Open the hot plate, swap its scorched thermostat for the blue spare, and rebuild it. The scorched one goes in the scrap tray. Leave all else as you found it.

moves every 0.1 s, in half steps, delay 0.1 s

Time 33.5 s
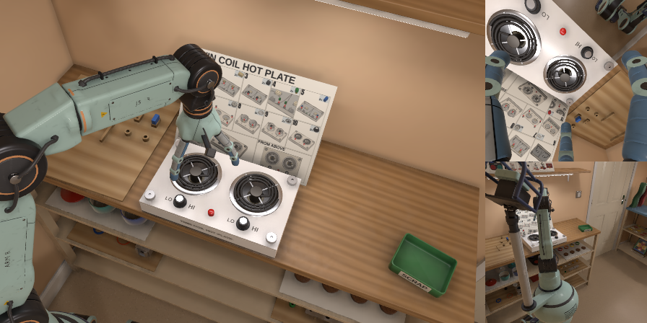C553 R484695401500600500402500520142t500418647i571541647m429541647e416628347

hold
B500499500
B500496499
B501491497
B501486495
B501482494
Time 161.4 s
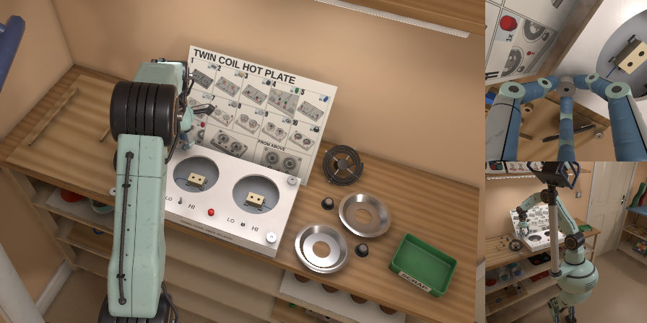C553 R466737444500600500470500405024t500480646i518510646m484510646e466628371

R500500500500596500500t500494500i504503500m495503500
R500500500500610500500m495502500
R500500500501614502500m497501500
R500500500501616502500
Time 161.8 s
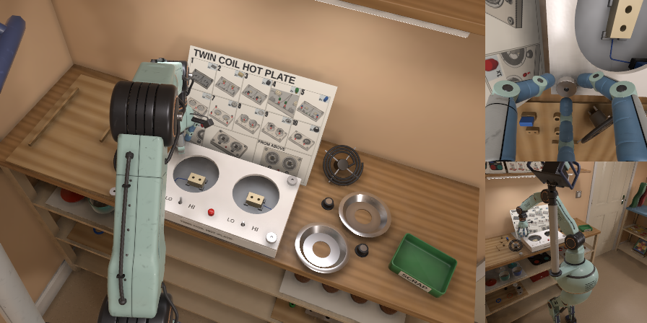C553 R466737445500600500418500442035t500474646i522513646m478513646e466628371

R500500500498614501500
R500500500498614501500
R500500500500614500500
R500500500501614502500
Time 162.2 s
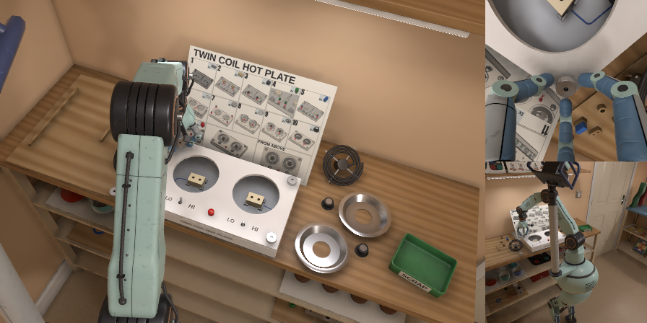C553 R466737445500600500403500525037t500474646i523513647m477513646e466628371

R500500500501614502500
R500500500498614501500
R500500500498614501500
R500500500501614502500
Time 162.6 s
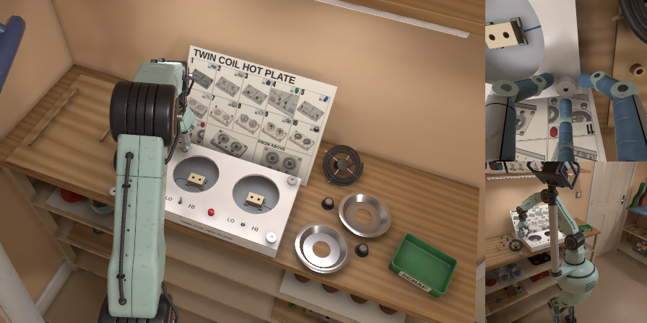C553 R466737444500600500457500590037t500474646i523513647m477513646e466628371

R500500500501614502500
R500500500500614500500
R500500500498614501500
R500500500501612502500
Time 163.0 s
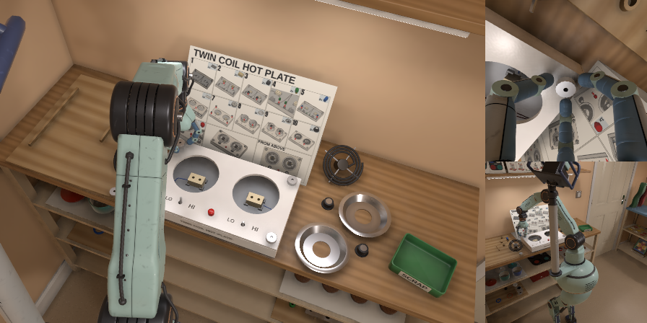C553 R466737444500600500541500591037t500474646i523513647m477513646e466628371

R500500500501614502500
R500500500500616500500
R500500500498616501500
R500500500501616502500
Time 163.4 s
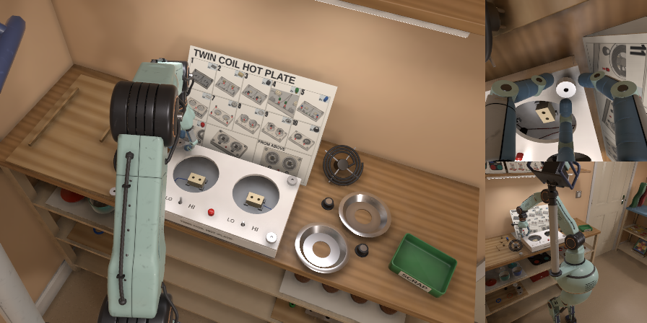C553 R466737444500600500596500528037t500474646i523513647m477513646e466628371

R500500500500614500500
R500500500500614500500
R500500500500614500500
R500500500501612502500
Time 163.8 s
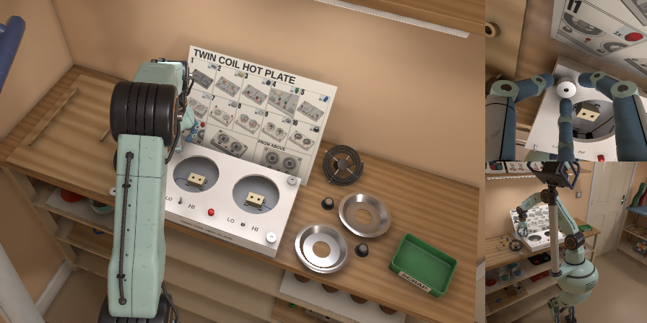C553 R466737445500600500583500444037t500474646i523513647m477513646e466628371

R500500500501606502500
R500500500500568500500
hold
hold
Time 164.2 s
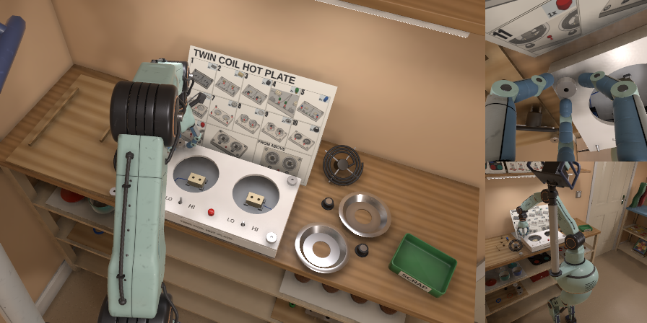C553 R466737444500600501527500404037t500474646i523513647m477513646e466628371

hold
hold
R500500500498498501500t500505500i495497500m504498500
R500500500498494501500t500511500i490494500m510495500
R502500499500488500500t500511500i490494500
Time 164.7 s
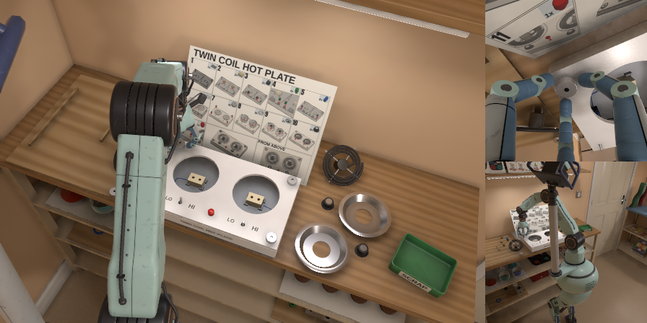C553 R466737445500600500526500403036t500474646i522513647m477512646e466628371

R502500499500476500500t500505500i495497500m509495500
R500500500500440500500t500503498i495497497m504498498
R500502500500404500500t500509495i488492492m512495493
R500502500500388500500t500515492i481488488m519491488
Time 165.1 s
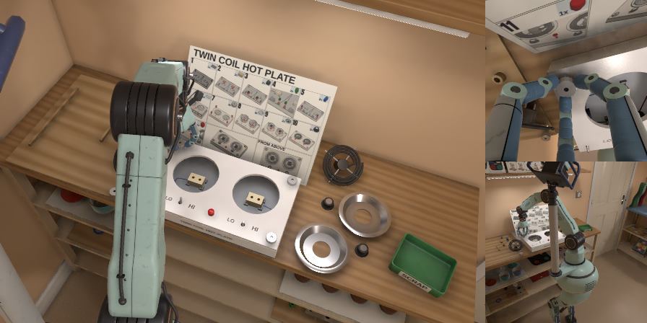C553 R466737444500600500549500413024t500480647i517510648m482509648e466628371

R500500500500386500500t500516492i480487488m520490488
R500498500502384499500i480488488
R500498500502384499500
R500498500500384500500
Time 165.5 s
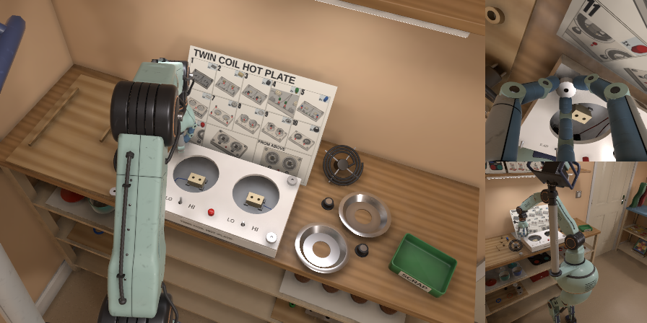C553 R466738444500600500598500479022t500482646i516509646m483509646e466628371

R500498500500384500500
R500498500500384500500
R500498500500384500500
R500498500500384500500
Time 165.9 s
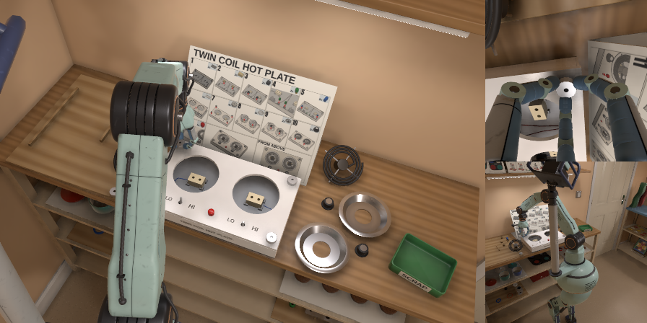C553 R466737444500600500578500562022t500482646i516510646m483509646e466628371

R501498502500384500500
R501498502502386499500
R500498500502384499500
R500498500500384500500
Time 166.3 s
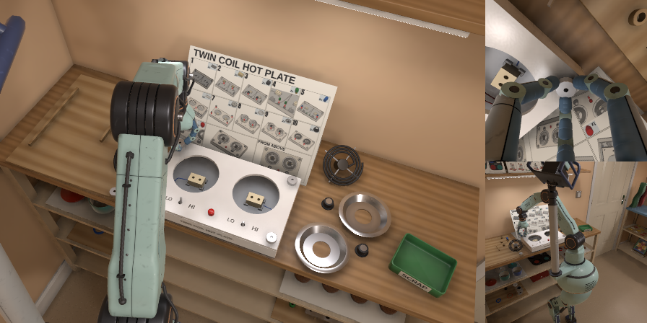C553 R466737444500600500502500600022t500482646i516509646m483509646e466628371

R501498502500384500500
R501498502500384500500
R500498500502384499500
R500498500502384499500
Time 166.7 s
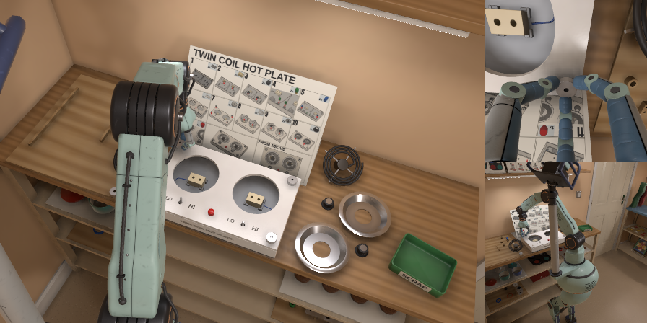C553 R466737444499600500424500565022t500482646i516509646m483509646e466628371

R498498501500384500500i481487488m520491489
R498498501500384500500
R500498500502384499500
R500498500502384499500
